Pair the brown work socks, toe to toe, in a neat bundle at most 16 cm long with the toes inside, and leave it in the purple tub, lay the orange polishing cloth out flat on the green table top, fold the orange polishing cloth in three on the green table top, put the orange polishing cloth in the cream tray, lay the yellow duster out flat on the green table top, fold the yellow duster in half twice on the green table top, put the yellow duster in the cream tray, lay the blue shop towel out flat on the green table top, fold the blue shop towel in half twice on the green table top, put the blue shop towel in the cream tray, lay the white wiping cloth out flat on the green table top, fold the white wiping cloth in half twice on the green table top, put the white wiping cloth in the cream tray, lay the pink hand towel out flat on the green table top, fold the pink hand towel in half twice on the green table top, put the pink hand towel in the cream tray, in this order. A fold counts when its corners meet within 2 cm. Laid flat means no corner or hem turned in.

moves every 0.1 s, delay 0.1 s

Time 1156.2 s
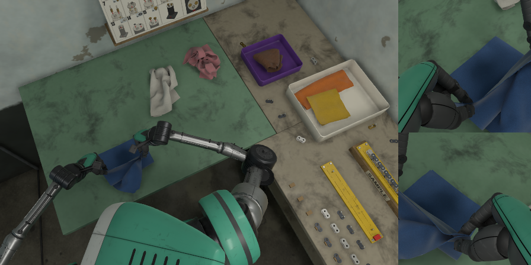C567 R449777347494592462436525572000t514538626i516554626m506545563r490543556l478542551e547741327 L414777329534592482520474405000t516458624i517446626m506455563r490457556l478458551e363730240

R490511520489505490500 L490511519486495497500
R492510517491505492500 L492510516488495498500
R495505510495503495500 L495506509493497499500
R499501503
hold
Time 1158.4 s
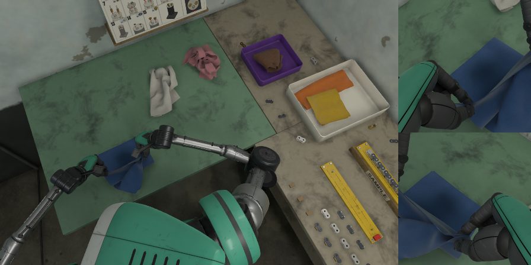C567 R451777342487595473431511572000t514538626i516554626m506545563r490543556l478542551e558740322 L416777325530595494517489402000t515458624i517447626m506455563r490457556l478458551e361729230

R509502482512495507500 L510503481513505505500
R509505482512495507500 L509505482513505505500
R509506483512495507500 L508506482513505505500
R509507483512495507500 L508507483513505505500
R509508483512495507500 L508508482513504505500
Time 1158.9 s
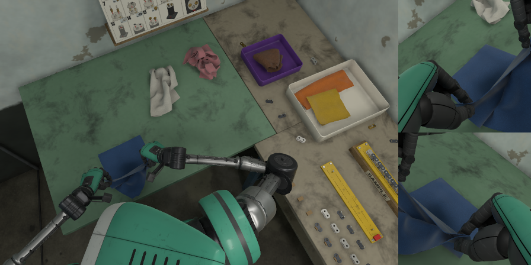C567 R455779334477597492425487565000t514539626i516554626m506545563r490543556l478542551e570737315 L421779316521597514508512401000t515458624i517447626m506455563r490457556l478458551e360728218

R509509482512496508500 L508509482514504506500
R509511482513496509500 L508511481516504505500
R510512481514496511500 L508513481517504504500
R510515481515496512500 L508515480518504504500
R510517481515496513500 L508517480519504504500
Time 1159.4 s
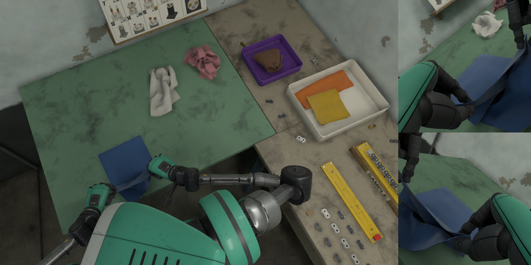C567 R460784326460591512425461554000t515539625i516554626m506545563r490543556l478542551e581736303 L425784308515591538500539408000t515458624i517447626m506455563r490457556l478458551e363730204

R510517482514497513500 L508518480519503504500
R510517482514497512500 L509518481518503504500
R509516484511498510500e501522426 L508515484515503503500
R507513486508499508500 L506512486511501502500
R506512489506500506500e470525396 L505510488508500501500
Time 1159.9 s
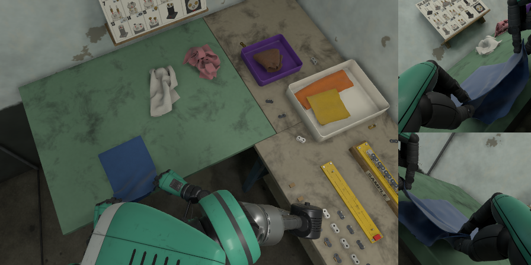C567 R463791317442577526433437539000t515539625i516555626m506545563r490543556l478542551e584745271 L428792300512578561492562422000t515458624i517447626m506455563r490457556l478458551e369734194

R508513490505501504500e452520390 L505510489507500501500
R508512491505501504500e447510409 L505510490507500501500
R507510489505500504500 L505509490508500501500
R507509487506500506500 L505509488509500501500
R508508485505500506500e475494470 L507509485508501501500
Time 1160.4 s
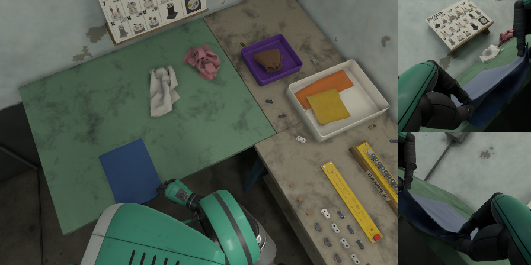C567 R467797312437570533438429534000t515539625i516555626m506545563r490543556l478542551e562749230 L431796294511570571491572431000t515458624i517447626m506455563r490457556l478458551e372738192

R509506483504500505500e491490482 L509506482505501500500
R510504480e504487489 L510504480503500500500
R511503478e507485489 L511503478
R511503478500500501500e508485491 L511504477501500500500
R510502479e508485493 L510503479
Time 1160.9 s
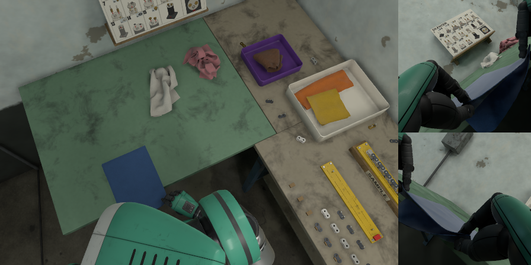C567 R472799302434566536442425531000t515539625i516555626m506545563r490543556l478542551e561743223 L436799284511566575491575435000t515458624i517447626m506455563r490457556l478458551e374738189

R508502482501500501500e507487495 L508503483501500500500
R506503487501500501500 L506503487501500500500
R504502492t501515495i502485495e505496500 L504502492501500500500t501489496i501512495
R502502496t501509497i501491497m500499504r500499502l501499503 L502502496t501495498i501506498m500501504r500502502l501502502
R501503499499499499500t501503498i501497498m500499509r500498506e508500507 L501502499499500500500t501501499i500500499m500502507r500502507l501502506
